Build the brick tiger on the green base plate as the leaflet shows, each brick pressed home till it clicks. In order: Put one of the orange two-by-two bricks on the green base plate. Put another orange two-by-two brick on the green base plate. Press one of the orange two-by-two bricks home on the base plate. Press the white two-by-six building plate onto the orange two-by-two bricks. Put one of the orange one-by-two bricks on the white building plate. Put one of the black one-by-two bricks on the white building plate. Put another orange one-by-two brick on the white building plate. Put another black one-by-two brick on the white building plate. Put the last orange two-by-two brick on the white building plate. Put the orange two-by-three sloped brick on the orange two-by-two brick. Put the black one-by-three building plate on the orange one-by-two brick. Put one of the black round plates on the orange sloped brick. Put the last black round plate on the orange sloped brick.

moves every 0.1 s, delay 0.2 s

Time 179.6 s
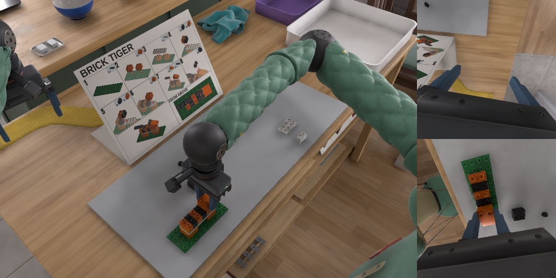C547 R496689371501600501426500567031e576646467 L400641392500600500424500435110e410638278

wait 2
R502507500
R502505500
R502503500
R502501500
R502499500
R502498500
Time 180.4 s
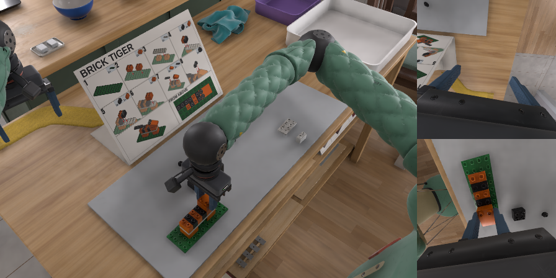C547 R496689371502600501426501567031e576646467 L399642392500600500424500435110e410638278

R501497500
hold
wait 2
R502500500
R501501500
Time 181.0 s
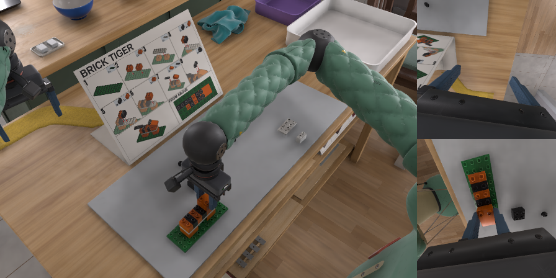C547 R496689371502600501426501567031e576645467 L400641392500600500424500435110e410638278

R501501500
hold
hold
R501499500
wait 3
R502499500500500500515
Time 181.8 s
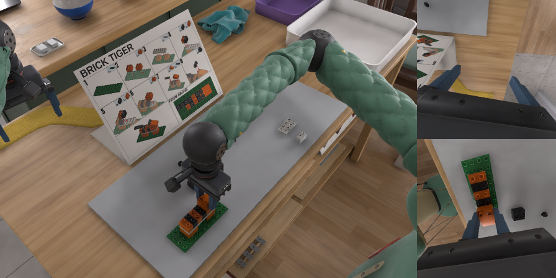C547 R496689372502600501426500567031e576645467 L400641392500600500424500435110e410638278

R502499500500500500513
hold
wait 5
R501491499
R501484501
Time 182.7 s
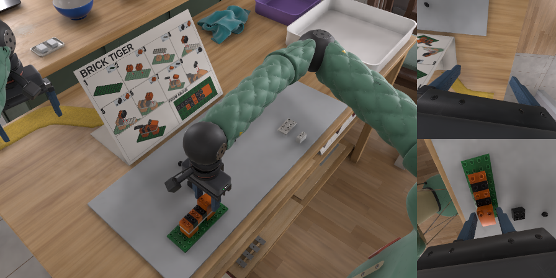C547 R496689372502600501426501567044e576645467 L400641392500600500424500435110e410638278

R502482512500497500500
R504484526500494500500
R505492537500491500500
R505499543500489500497
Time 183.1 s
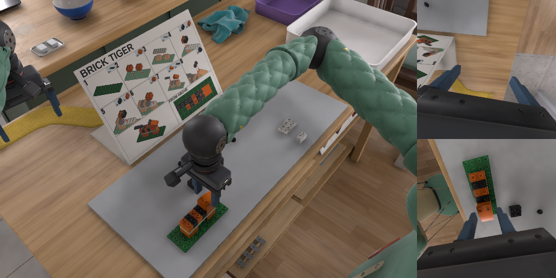C547 R497683375502600501424501565044e580643469 L400641392500600500424500435110e410638278

R505502544500489500500
R506502544500489500500
R506501544500488500500
R505501545500488500500
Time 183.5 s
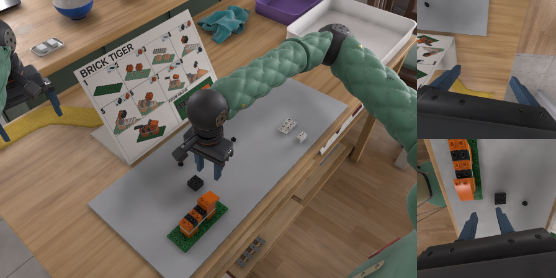C547 R498683394502600501414501552041e594646475 L400641392500600500424500435110e410638277

R506502546500489500500
R506503545501489500497
R506503544501489501500
R505502543500489501500e521506504
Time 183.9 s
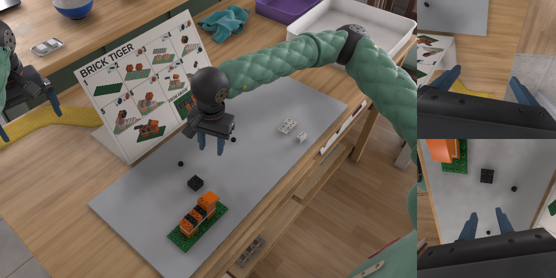C547 R500685414502600501406501535037e608649479 L400641392500600500424500435110e410638277

R506503545500489500500e522505504
R506504545501489500500e519506503
R507504545501488500500e516507502
R507501544500488500496e516506502
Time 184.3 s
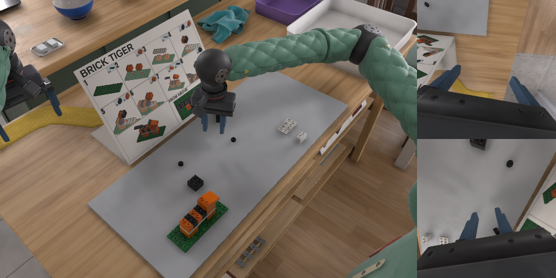C547 R502687434501600501402501519038e619651481 L400642392500600500424500435110e410638277

R507502545500489500500e516506502
R507505542501490500500e512506501
R505515529501493500500e508509501
R503525514
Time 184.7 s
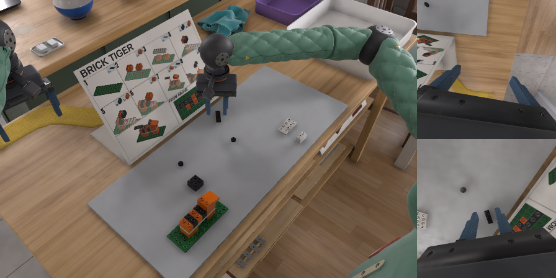C547 R504688454501600501400501501034e627652482 L400641392500600500424500435110e410638277

R501523505500499500500
R500515500
R501507499
hold
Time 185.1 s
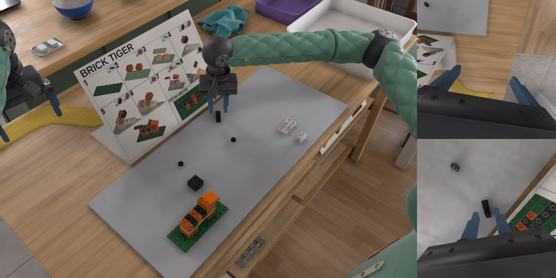C547 R505698460501600501400501496034e628656482 L400641392500600500424500435110e410639277

hold
hold
R501500500500500501497
R501502500500501501496
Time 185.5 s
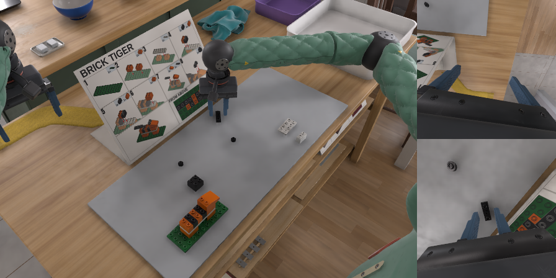C547 R505699460501600502400501496034e628657482 L400641392500600500424500435110e410639277

R501505500500501500500
R501507500
R501505500
R501502500
